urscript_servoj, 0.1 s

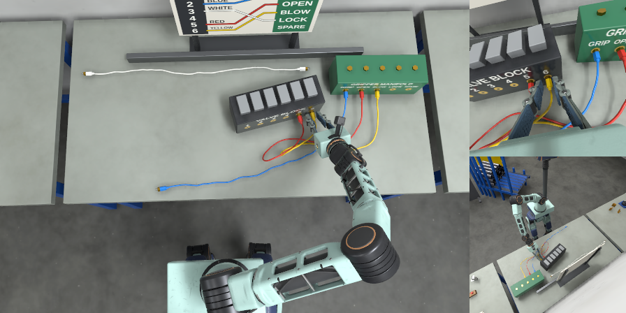R joints 77 55 36 107 -117 -17 -132, 542 -306 68, 71 17 -69, 24 -97 1, 25. Torso joints 424. Base. Camera 153 -28 1352, 20 -1 -98, -4 -100 0
servoj([1.3401, 0.9532, 0.6350, 1.8611, -2.0364, -0.2891, -2.3055])
rq_move(209)
set_torso([0.424])
set_base([0.000, 0.000, 0.0000])

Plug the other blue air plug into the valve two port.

servoj([1.3463, 0.9178, 0.6265, 1.8786, -2.0410, -0.3103, -2.2878])
rq_move(208)
set_base([0.000, 0.000, 0.0003])
